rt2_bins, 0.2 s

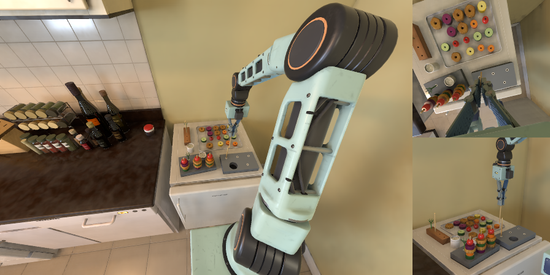R 512 -74 208, 1 1 -100, -1 -100 -1, 4. Base. Camera 0 125 718, 69 -8 -72, -12 -99 0

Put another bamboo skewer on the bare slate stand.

0 114 108 114 127 128 128 254 128 128 128
